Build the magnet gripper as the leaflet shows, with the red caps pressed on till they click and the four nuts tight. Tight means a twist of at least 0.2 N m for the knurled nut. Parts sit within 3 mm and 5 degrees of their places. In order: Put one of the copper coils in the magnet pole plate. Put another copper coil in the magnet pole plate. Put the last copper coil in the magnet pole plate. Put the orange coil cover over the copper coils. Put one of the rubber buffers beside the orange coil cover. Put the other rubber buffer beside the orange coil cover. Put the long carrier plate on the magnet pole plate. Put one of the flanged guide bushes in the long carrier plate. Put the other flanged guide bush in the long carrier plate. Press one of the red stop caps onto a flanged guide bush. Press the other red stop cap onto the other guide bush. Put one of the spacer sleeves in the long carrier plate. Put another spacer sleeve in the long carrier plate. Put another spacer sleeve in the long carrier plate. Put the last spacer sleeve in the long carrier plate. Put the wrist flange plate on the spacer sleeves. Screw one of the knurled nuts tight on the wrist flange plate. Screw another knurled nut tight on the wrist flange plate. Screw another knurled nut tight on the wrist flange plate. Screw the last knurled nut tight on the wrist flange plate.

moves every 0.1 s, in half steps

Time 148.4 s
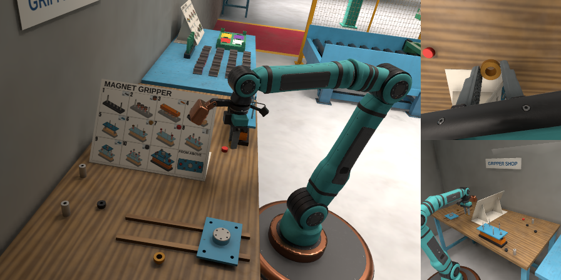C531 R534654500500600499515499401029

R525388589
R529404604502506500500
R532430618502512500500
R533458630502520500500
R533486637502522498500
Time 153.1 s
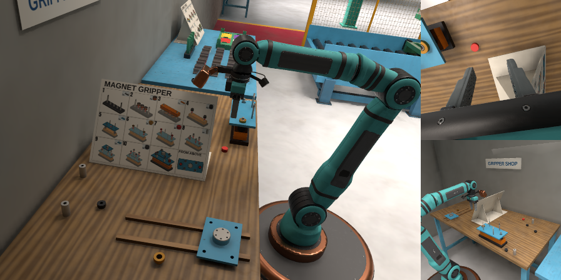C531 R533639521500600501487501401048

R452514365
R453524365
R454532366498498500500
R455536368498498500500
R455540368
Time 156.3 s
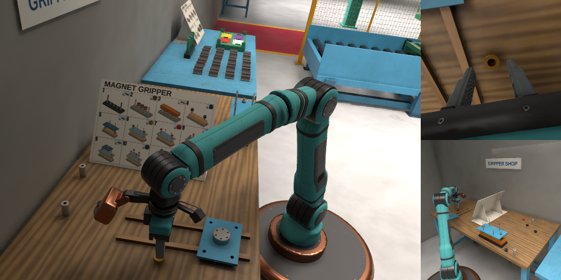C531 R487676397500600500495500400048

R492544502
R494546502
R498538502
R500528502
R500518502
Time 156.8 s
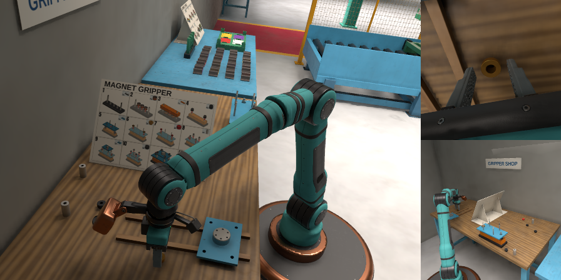C531 R486685397500600500495500400048

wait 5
R502496502
hold
hold
R502496504500500502460
R502496504500500502460
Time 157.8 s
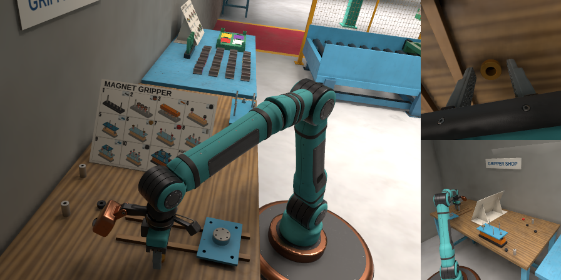C531 R486686397500600500495500400044

R502496502500500500460
R502496502500500500472
hold
hold
R502488504
R504476506
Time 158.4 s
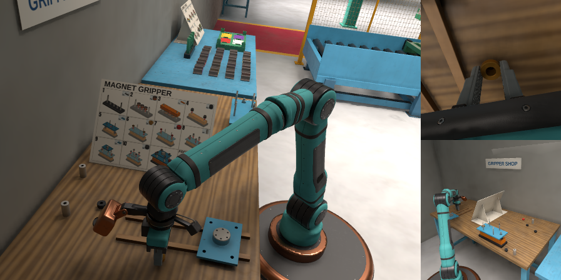C531 R486686398500600500495500400028

R509462522
R518452545
R528446575
R537438598
R544436614
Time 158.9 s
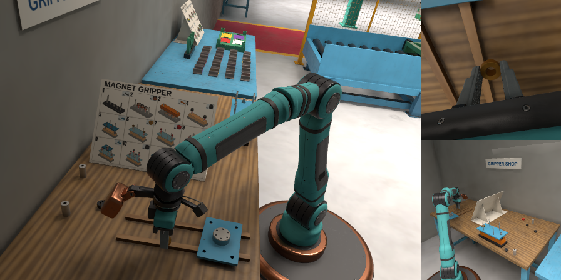C531 R489678407500600500495500400028

R546434622
R546434624
R546436624
R548436626
R550440626
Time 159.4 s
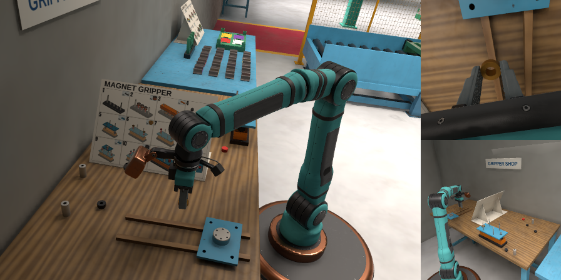C531 R498665432500600500495500400028

R550440628
R550444628
R550446628
R550448630
R550450630
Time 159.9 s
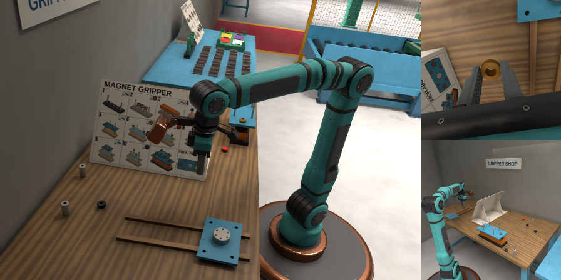C531 R508654458500600500495500400028

R550450632
R548454632
R548456632
R548460634
R548464634
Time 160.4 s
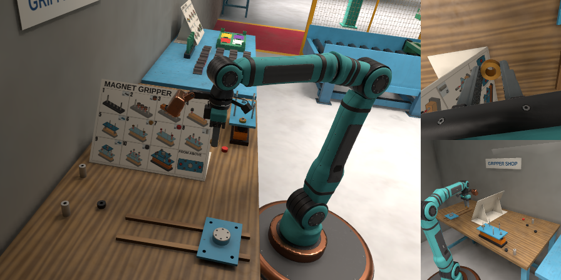C531 R518645485500600499495499400028

R547466636
R545470636
R545474638
R543476638
R541480640
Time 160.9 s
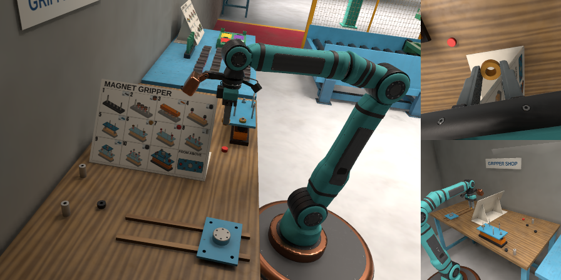C531 R527640512500600499495499400028

R539482640
R539488642
R537490642
R537494642
R537498642
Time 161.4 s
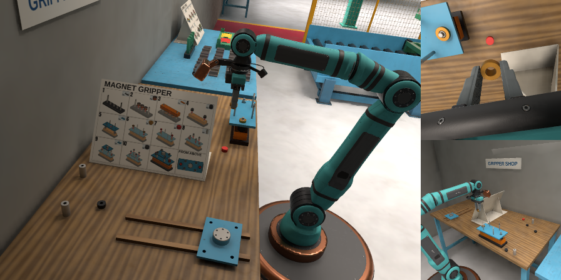C531 R534637541500600499495499400028

R537502642
R537504644
R535506644
R535508645
R537512642
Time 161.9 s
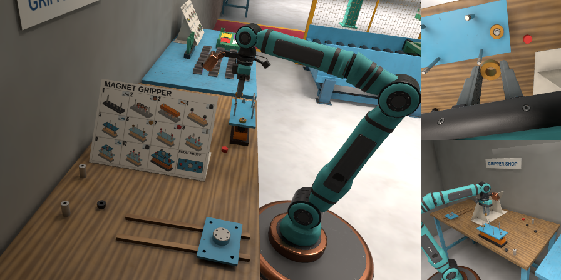C531 R541638569499600499495499400028

R537514642
R537516642
R537518642
R535518634
R532518621
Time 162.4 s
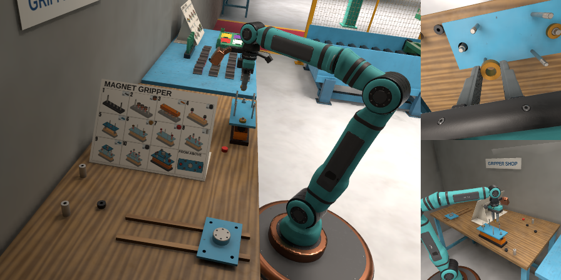C531 R549642598499600499495499400028

R524520593
R517526561
R510526532
hold
hold
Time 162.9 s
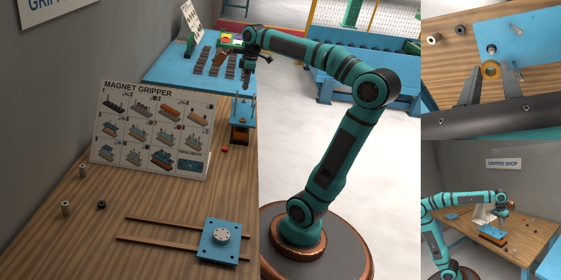C531 R552647610500600500495500400028

hold
hold
R502498498
hold
R502498496
R502500496
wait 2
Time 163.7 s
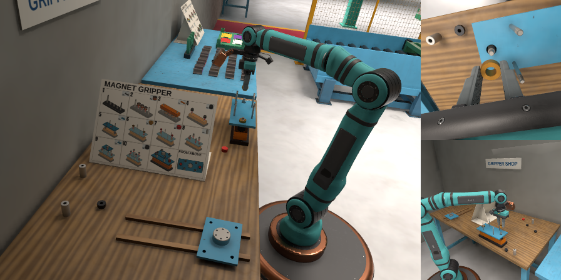C531 R552648610500600500495500400028

hold
R502496498
hold
R502500498
R506524496
R510548496
R512558495
R508556496
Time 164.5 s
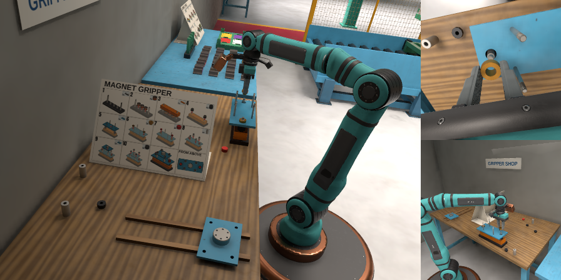C531 R553653610500600500495500400028

R506544498
R502538498
R502538498
R502538498
R502530498
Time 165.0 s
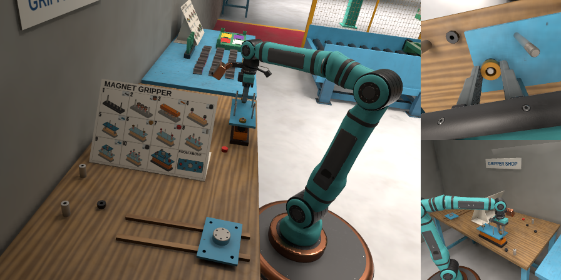C531 R553663609500600500495500400028

hold
hold
hold
R502500500500500500516
hold
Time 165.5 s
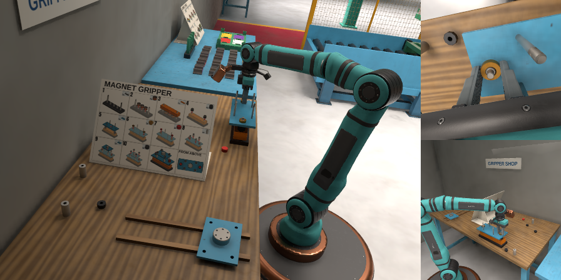C531 R553665609500600500495500400038

hold
hold
R502484496
R502462494
R501438478500506500500
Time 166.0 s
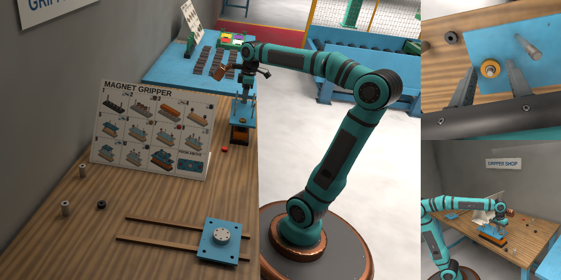C531 R553662609500600500495500400044

R498418452500514500500
R496414420500522500500
R494420394500526500500
R495440376500530500500
R492462366500530500500
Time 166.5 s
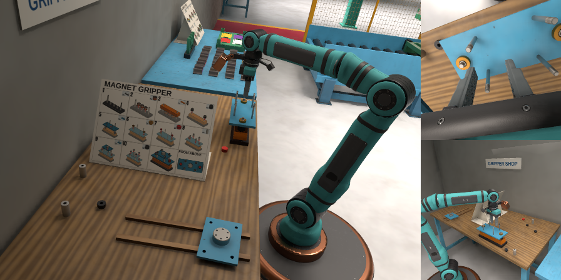C531 R552647591500600501479501402044

R487482360500532500500
R481500359499530502500
R473514362499532502500
R465526364498532501500
R457538371498532501500
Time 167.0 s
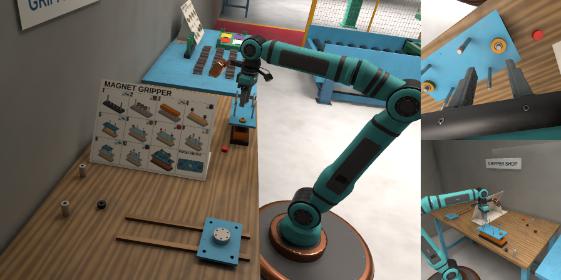C531 R546648563500600501458501409044

R451552378498532501500
R448570390498534501500
R449588403498534501500
R452596419498532501500
R460594438498528501500
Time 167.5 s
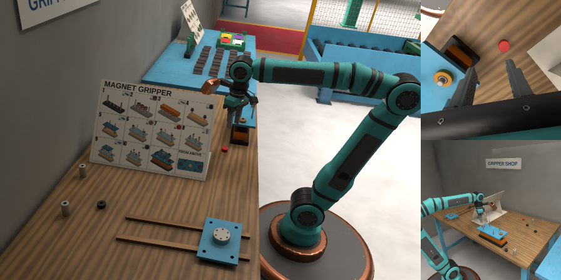C531 R536664543501600501438501422044

R470582457498520501500
R482568476498512501500
R491548489498506501500
R499526496
hold
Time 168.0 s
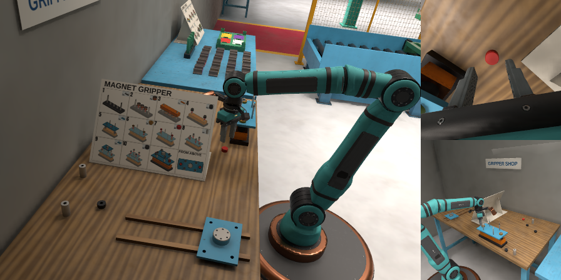C531 R533675538500600501432501426044

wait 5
R501498501
hold
hold
R500520503
R497542503
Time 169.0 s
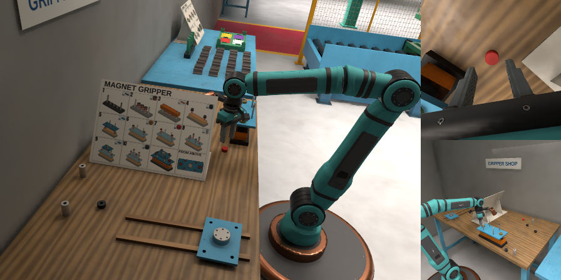C531 R532677539500600500432500426044

R497560503
R499560501
R501550501
R501538501
hold
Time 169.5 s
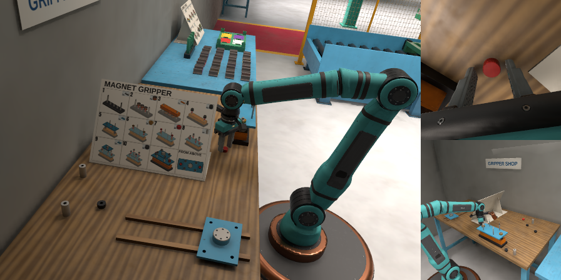C531 R532688539500600500432500426044

R501510499
hold
hold
hold
R501498501500500500460
R501498501500500500460
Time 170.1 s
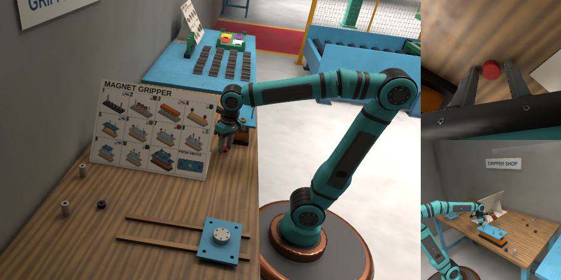C531 R532689539500600500432500426029

R501498501500500500471
hold
R501492499
R503470500
R506440500
R515404508
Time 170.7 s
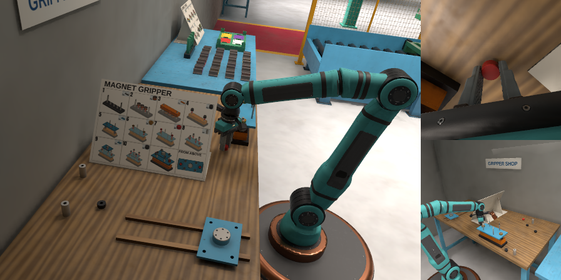C531 R532685539500600500432500426025

R523380517
R537372534
R546376553
R554388573
R556396584
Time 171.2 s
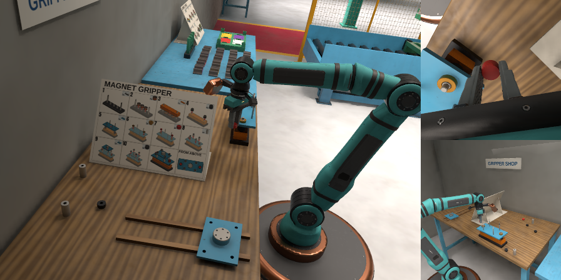C531 R539661546500600500432500426025

R556408584
R551426576
R536460554
R523490533
R511508515
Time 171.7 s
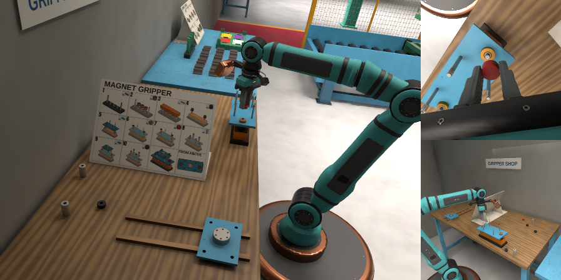C531 R547648560500600500432500426025

hold
hold
hold
hold
R501520501
R503540503
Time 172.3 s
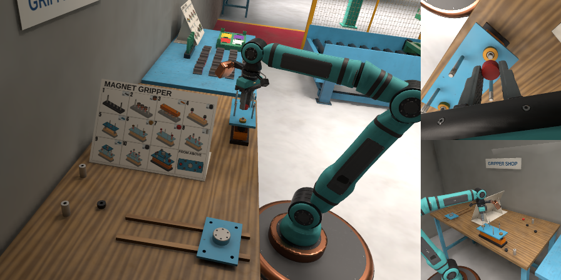C531 R548650561500600500432501426025

R503554503
R501552501
R503544500
R503536500
R503530500
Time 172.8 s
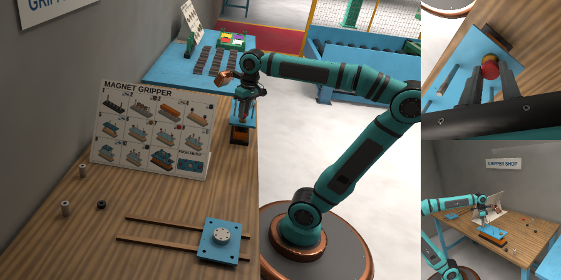C531 R548660561500600500432501426025

R501526501
R501518501
hold
hold
R501502501
R501494501
R501492501
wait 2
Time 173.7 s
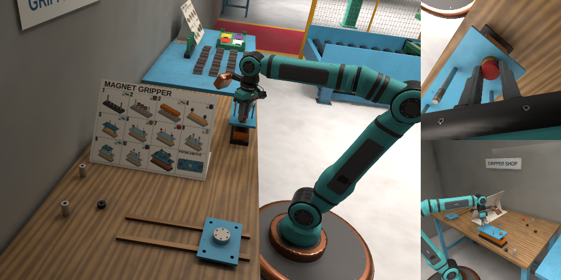C531 R548662561500600500432500426025

R503498500
hold
hold
hold
R503498500500500500519
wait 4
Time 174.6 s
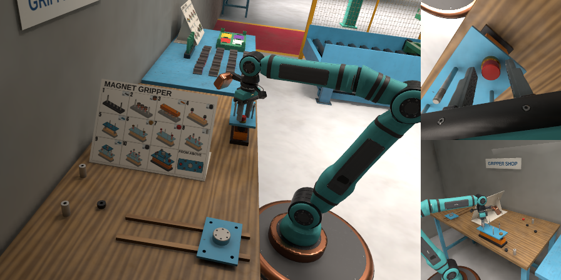C531 R548662561500600500432500426044

R500482500
R496464501
R478448496500506500500
R454442491500510500500
R423442490500516500500
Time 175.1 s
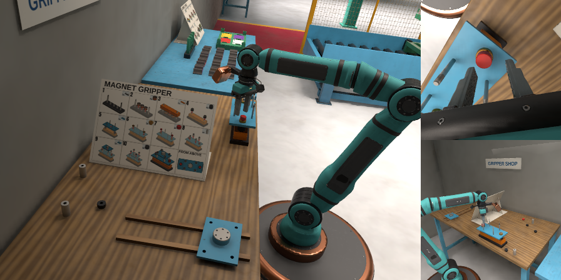C531 R544654560500600501430501429044

R393446495500520500500
R373460509499524501500
R364478523499524501500
R364500538499522502500
R366514548500520500500
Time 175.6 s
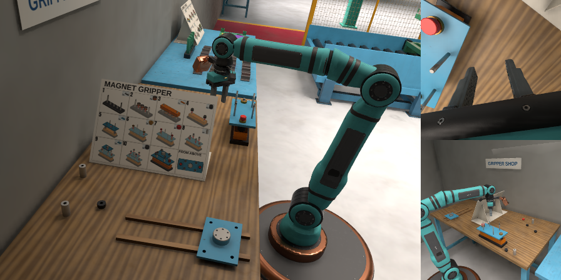C531 R518649564500600500420500440044

R369526556500520500500
R372534561500518500500
R375538563499518502500
R378540565501518503500
R376540566501518503500
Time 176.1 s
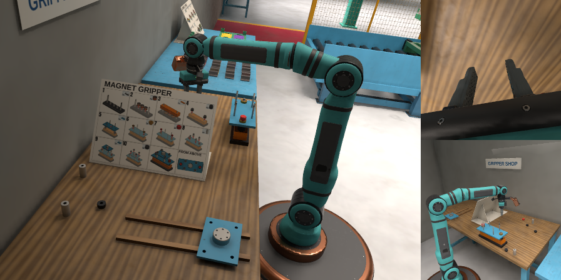C531 R491656576500600500412500452044

R377538566502518501500
R375538565502518501500
R376536565502520501500
R376534566500520500500
R377534567500520500500
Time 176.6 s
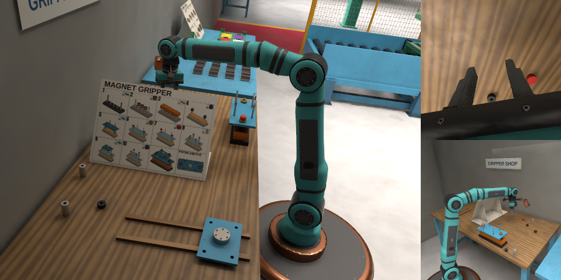C531 R465664590501600500407501464044

R376534567499518502500
R377536563501518503500
R385534558501516503500
R400532551502514501500
R429530536500510500500
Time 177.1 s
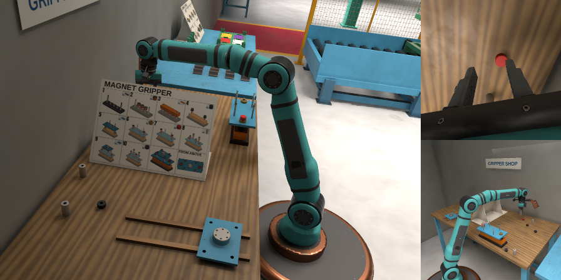C531 R442671603501600500403501475044

R459532522
R483524510500504502500
R495514503
hold
hold
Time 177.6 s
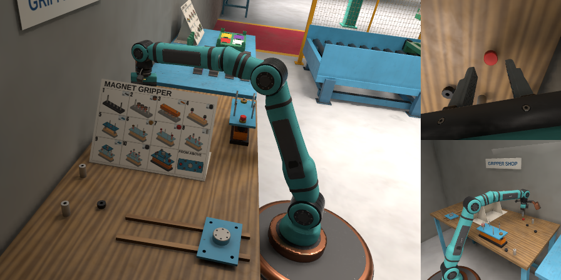C531 R438676605500600500403500478044

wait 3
R503496497
hold
hold
R503496497
hold
hold
R502518500
R502540502
R501556504
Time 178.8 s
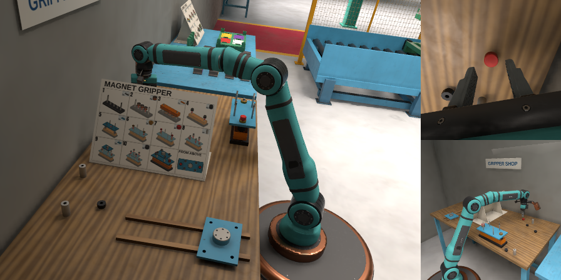C531 R438678605500600500403500478044

R502558502
R502548500
R502534498502500500500
R502520498
hold
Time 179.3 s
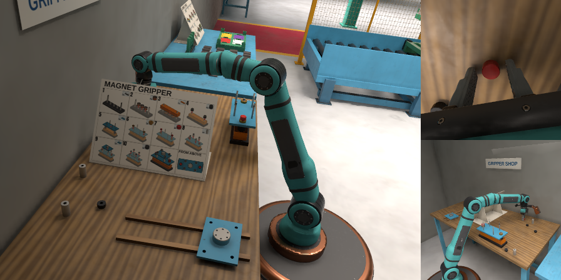C531 R438688605500600500403500478044

hold
hold
hold
R502496498500500500460
R502496498500500500460
R502496498500500500460
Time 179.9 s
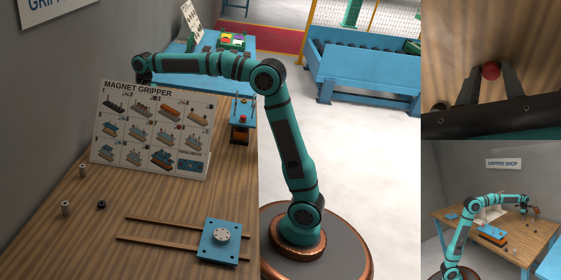C531 R438688605500600500403500478025

R502496498500500500475
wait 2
R502490498
R506478499500498500500
R524466503500494500500
R550460507500486500500
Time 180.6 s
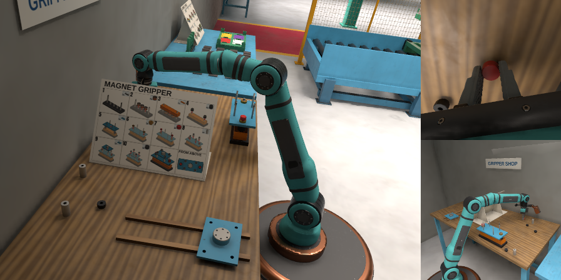C531 R439685606500600500403500476025

R581458513500476500500
R609458518500468500500
R625454521500464500500
R634452522500462500500
R635452524500460500500
